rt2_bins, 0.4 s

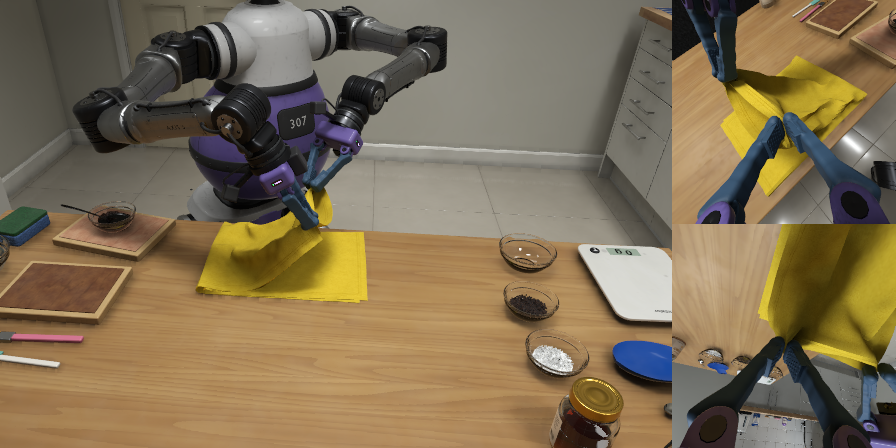R 624 -325 887, 27 38 -88, -81 58 1, 2. L 519 -231 882, 19 -77 -61, -97 -24 0, 1. Camera 1231 -802 1356, -64 56 -53, 65 76 2

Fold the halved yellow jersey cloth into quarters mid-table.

0 137 138 114 125 129 131 255 136 136 116 135 129 126 255
